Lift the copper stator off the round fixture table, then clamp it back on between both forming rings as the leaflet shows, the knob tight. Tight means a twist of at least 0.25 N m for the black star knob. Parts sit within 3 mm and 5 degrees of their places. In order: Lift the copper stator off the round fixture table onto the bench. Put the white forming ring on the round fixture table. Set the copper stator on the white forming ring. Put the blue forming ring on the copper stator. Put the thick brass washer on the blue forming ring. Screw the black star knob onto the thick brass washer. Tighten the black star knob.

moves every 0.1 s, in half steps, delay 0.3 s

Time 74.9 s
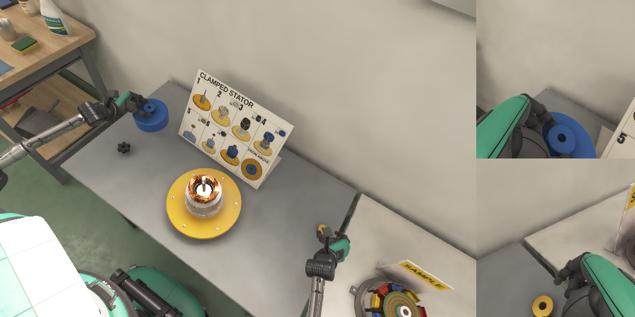C558 R602718310501574567600500499032t515514624i515579625m506544574r490540566l479539559e543680199 L434695418575564516521500402023t513479624i515428625m506455562r490458556l478458551e340672329

L564436434500520500500e527504519
L566436435500520500500e533506520
L566438435500518500500e541506523
L564438434500518498500e546502526
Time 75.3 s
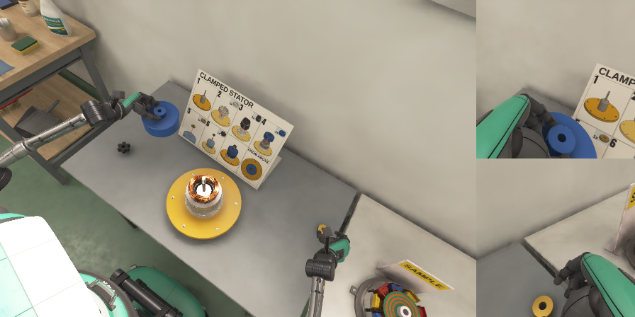C558 R602718310501574567600500499032t515514624i515579625m506544574r490540566l479539559e543680199 L448682403576564506508500400023t513479624i515428625m506455562r490458556l478458551e342672331

L563440432500518498500
L563442430500518500500
L562446426500518500500
L559452421498518500500
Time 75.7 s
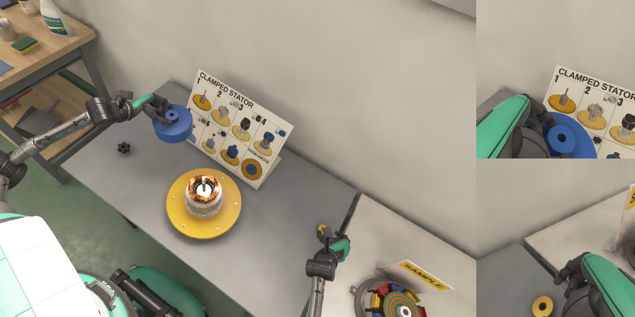C558 R602718310501574567600500499032t515514624i515579625m506544574r490540566l479539559e543680199 L462669389577564496494500400023t514479624i515428625m506455562r490458556l478458551e351673336

L556456414498520498500
L551466407500520498500t505480495r500499500
L545476404500518500500
L540486401500516500500e539496509
